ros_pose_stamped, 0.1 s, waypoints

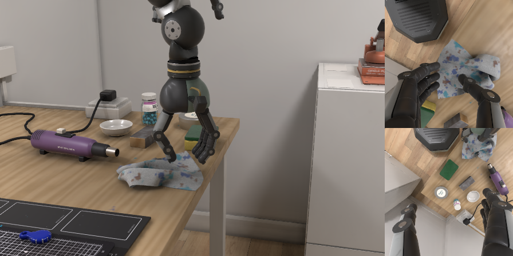R 549 110 289, 0 0 -100, 0 100 0, 126, tips 0 -75 145, 23 74 147, 0 74 147, -23 74 147. L 359 232 48, -1 -1 -100, 26 97 -1, 36, tips 0 28 145, 23 -26 147, 0 -26 147, -23 -26 147. Camera -371 639 366, 82 -48 -31, -50 -86 -1
right_pose: {position: {x: 0.5491, y: 0.1099, z: 0.2894}, orientation: {x: 0.001, y: -1.000, z: 0.001, w: 0.001}}
right_gripper: {position: 0.1261}
right_thumb: {thumb_x: 0.0000, thumb_y: -0.0753, thumb_z: 0.1451}
right_index: {index_x: 0.0230, index_y: 0.0736, index_z: 0.1467}
right_middle: {middle_x: 0.0000, middle_y: 0.0736, middle_z: 0.1467}
right_ring: {ring_x: -0.0230, ring_y: 0.0736, ring_z: 0.1467}
left_pose: {position: {x: 0.3591, y: 0.2323, z: 0.0483}, orientation: {x: -0.132, y: -0.991, z: 0.004, w: 0.002}}
left_gripper: {position: 0.0357}
left_thumb: {thumb_x: 0.0000, thumb_y: 0.0276, thumb_z: 0.1447}
left_index: {index_x: 0.0230, index_y: -0.0258, index_z: 0.1468}
left_middle: {middle_x: 0.0000, middle_y: -0.0258, middle_z: 0.1468}
left_ring: {ring_x: -0.0230, ring_y: -0.0258, ring_z: 0.1468}

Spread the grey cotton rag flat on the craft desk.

right_pose: {position: {x: 0.5489, y: 0.1104, z: 0.2893}, orientation: {x: 0.001, y: -1.000, z: 0.001, w: 0.001}}
left_pose: {position: {x: 0.3591, y: 0.2336, z: 0.0374}, orientation: {x: -0.131, y: -0.991, z: -0.004, w: 0.001}}
left_gripper: {position: 0.0351}
left_thumb: {thumb_x: 0.0000, thumb_y: 0.0277, thumb_z: 0.1446}
left_index: {index_x: 0.0230, index_y: -0.0257, index_z: 0.1470}
left_middle: {middle_x: 0.0000, middle_y: -0.0257, middle_z: 0.1470}
left_ring: {ring_x: -0.0230, ring_y: -0.0257, ring_z: 0.1470}
